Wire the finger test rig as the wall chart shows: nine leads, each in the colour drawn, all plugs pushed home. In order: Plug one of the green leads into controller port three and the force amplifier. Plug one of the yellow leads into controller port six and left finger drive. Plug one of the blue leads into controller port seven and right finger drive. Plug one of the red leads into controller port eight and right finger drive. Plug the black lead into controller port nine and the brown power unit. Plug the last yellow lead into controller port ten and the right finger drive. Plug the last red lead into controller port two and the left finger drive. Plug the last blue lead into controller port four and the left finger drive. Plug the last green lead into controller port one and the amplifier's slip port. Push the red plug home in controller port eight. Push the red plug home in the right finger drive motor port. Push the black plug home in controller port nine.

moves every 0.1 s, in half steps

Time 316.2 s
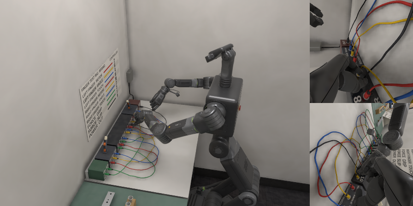C533 R496798700442578523476510404028t516517607i516577608m506543574r490540566l479539559e603761723 L463820680435575513476496403000t518461624i517445625m506455562r490458556l478458551e512766579

L479498493i502514495
L477498491t498485495
hold
L477498493
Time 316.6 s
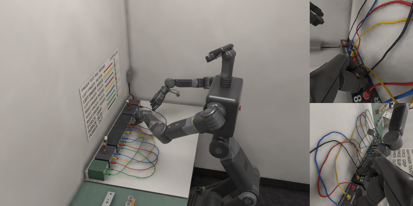C533 R497798700442578523476510404028t516517607i516577608m506543574r490540566l479539559e603761723 L463820680435575514475497403000t519460624i517445626m506455562r490457556l478458551e511766578

hold
hold
L477498493
hold
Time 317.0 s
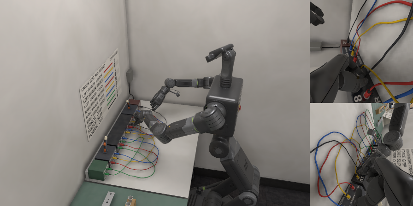C533 R497798700442578523476510404028t516517607i516577608m506543574r490540566l479539559e603761723 L463820679435575514475497403000t519460624i517445626m506455562r490457556l478458551e511766578

L475498493
hold
hold
hold
L479500495t498487495i502513495m500500501l500500501
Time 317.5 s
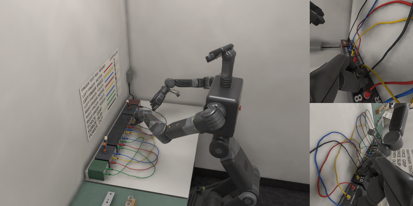C533 R497798700442578523476510404028t516517607i516577608m506543574r490540566l479539559e603761723 L463820679436575514475497403000t519460624i517445626m506455562r490457556l478458551e511766578

L485500494t497496498i500504498m500501505r499500503l501501503
L493500495t496506499i499495499m500501509r500502508l501502507
L501498496t496509500i498492500m500501509r500501506l500502505
L507496495t496510500i498492500r500501503
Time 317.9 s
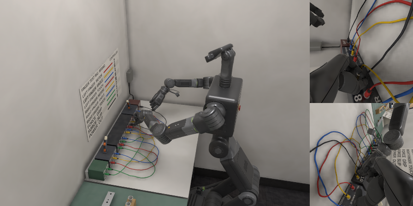C533 R496799700442578523476510404028t516517607i516577608m506543574r490540566l479539559e602761723 L463820679435575513476496403001t516464624i516441625m506456570r490459563l479460557e511766578

L511492495i499493501m500501503r500500502l500500502
L517476494t500502500i500497500m500500502
L523458493i500500501r500500502
L530448486i500501500l501500501
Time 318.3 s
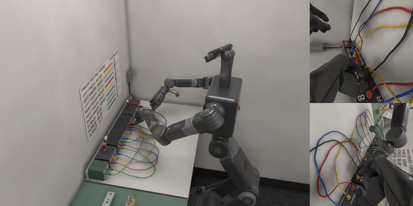C533 R496799700442578523476510404028t516517607i516577608m506543574r490540566l479539559e603761723 L466816679434574513476496403009t515470624i515435626m506456574r490459564l478460558e511767575

L533446478r500501501
L540452463r500501501
L544458450l500500501
L549464439
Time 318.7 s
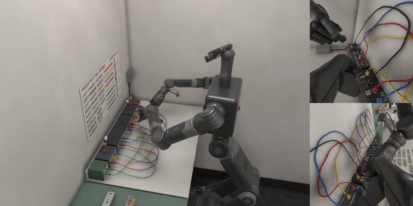C533 R496799700442578523476510404028t516517607i516577608m506543574r490540566l479539559e603761723 L473807672434574513476496403008t515470624i515437625m506456574r490460566l479461559e509769566

L550464435
L548468437e492504440
L545468442
L533478457
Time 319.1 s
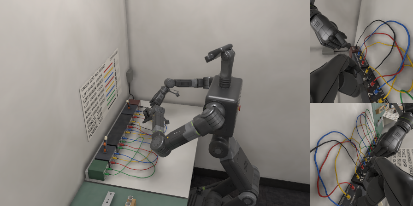C533 R496799700442578523476510404028t516517607i516577608m506543574r490540566l479539559e603761723 L483800660434574514476497403008t515470624i515436625m506456574r490460566l479461560e508770554

L519488475
L509494489
hold
hold
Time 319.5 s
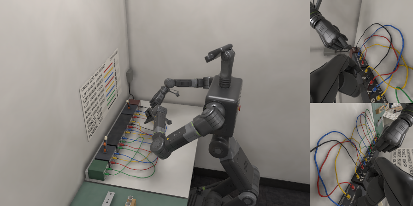C533 R496799700442578523476510404028t516517607i516577608m506543574r490540566l479539559e603761723 L485799657435574513476496403008t515470624i515436625m506456574r490460566l479461560e508770551

hold
hold
hold
hold
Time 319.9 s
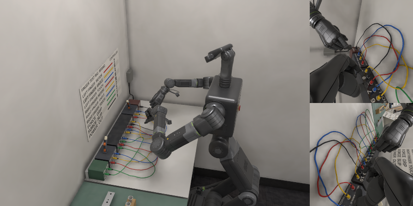C533 R496799700442578523476510404028t516517607i516577608m506543574r490540566l479539559e603761723 L485799657435574513476496403008t515470624i515436625m506456574r490460566l479461560e508770551

hold
hold
hold
hold
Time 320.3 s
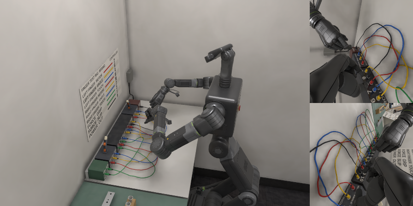C533 R496799700442578523476510404028t516517607i516577608m506543574r490540566l479539559e603761723 L485799657435574513476496403008t515470624i515436625m506456574r490460566l479461560e508770551

done
